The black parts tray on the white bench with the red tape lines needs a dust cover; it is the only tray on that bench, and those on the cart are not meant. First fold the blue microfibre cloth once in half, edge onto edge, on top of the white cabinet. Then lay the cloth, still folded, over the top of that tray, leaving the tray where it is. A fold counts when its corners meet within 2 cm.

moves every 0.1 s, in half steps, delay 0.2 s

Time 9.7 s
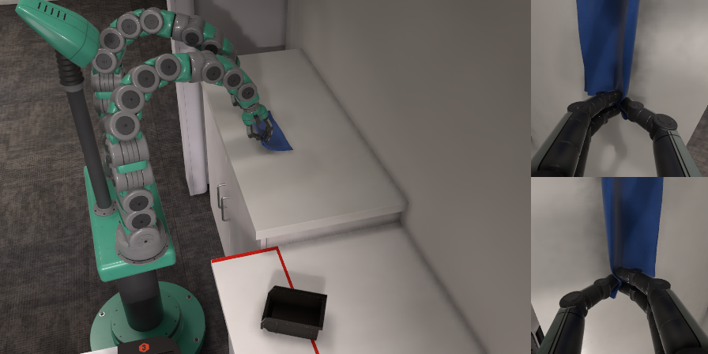C542 R501788623532594511589466530000t500490646i512503646m488504647e424700593 L484788674532594511411534471000t500509646i512496647m488495647e405695665

R479522495 L477524495
R489510495
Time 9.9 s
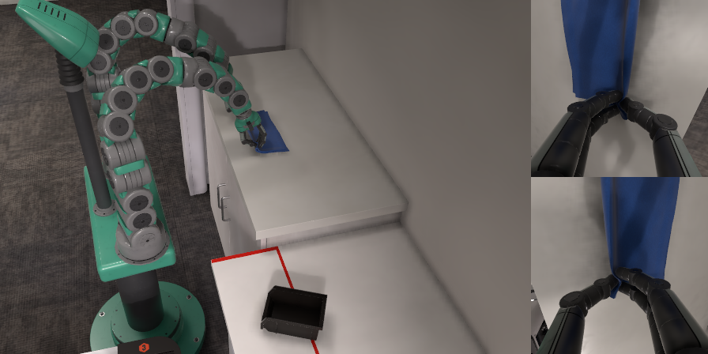C542 R496792622533594511589466530000t500490646i512503646m488504647e420701593 L480792672534593511411536471000t500509646i512496647m488495647e402696664

R498502497500502500500
hold
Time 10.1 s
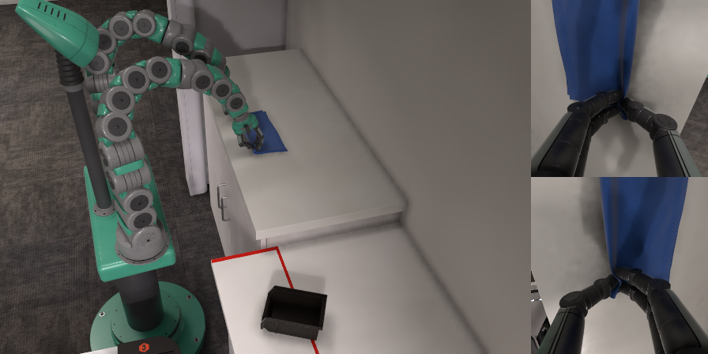C542 R495794622532594511589466530000t500490646i512503646m488504647e419701593 L478794672533594511411535471000t500509646i512496647m488495647e401696664

R500500500
hold
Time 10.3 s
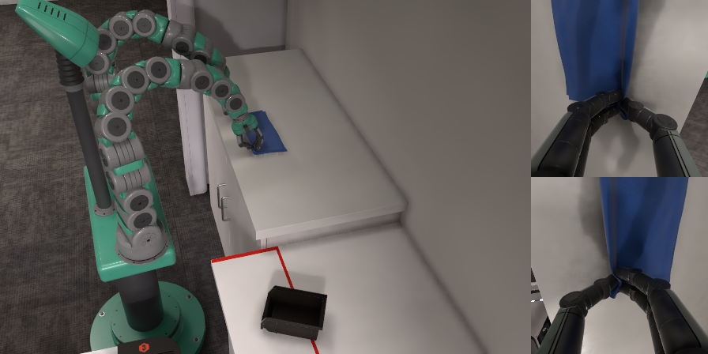C542 R495794622533594511589466529000t500490646i512503646m488504647e419701593 L479794672533594511411535470000t500509646i512496647m488495647e401696664

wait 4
Rt500531480i500478486m500477486 Lt500468479i500523486m500523486
Rt500516490i500493494m500492494 Lt500484490i500509494m500509494
Rt500494498i500514499m500513499 Lt500507498i500487499m500488499
Rt500482500i500524500m500523500 Lt500520499i500477500m500478500
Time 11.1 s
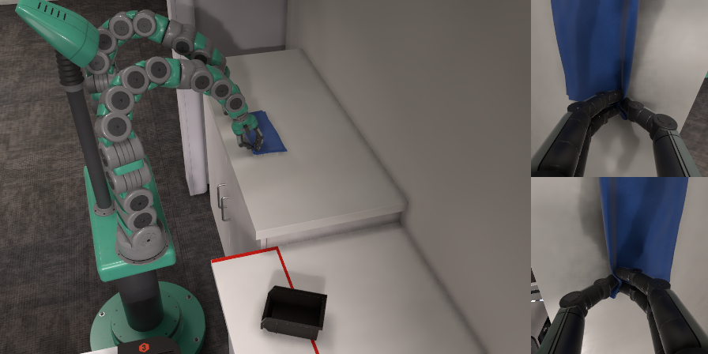C542 R495794622533594511589466529000t500489646i512503646m488504646e419701593 L479794672533594511411534470000t500509646i512496646m488495647e401696664

Rt500479501i500525501m500525501 Lt500522500i500475501m500476501
Rm500518501 Li500482501m500483501
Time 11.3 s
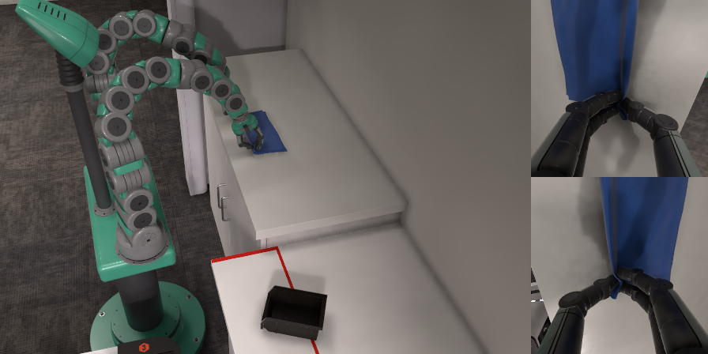C542 R495794622533594511589466529003t500488644i512508645m488509645e419701593 L479794672533594511411534470003t500511644i512492645m488491645e401696664

Rt500494500i500507500m500507500 Lt500506500i500493500m500493500
Rt500497500i500501500m500501500 Lt500503501i500499500m500499500
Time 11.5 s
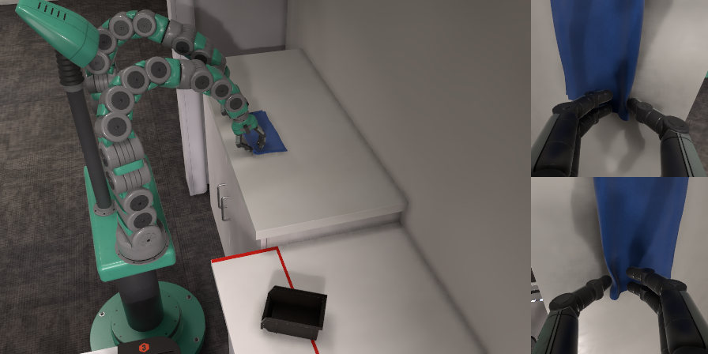C542 R495794622533594511589466529033t500474645i512525646m488525646e419701593 L479794672533594511411535470034t500526645i512475646m488475647e401696664

R500496500m500499500 L499498498i500501500m500501500
R500478500498500504500t500498501 L499490498500500503500
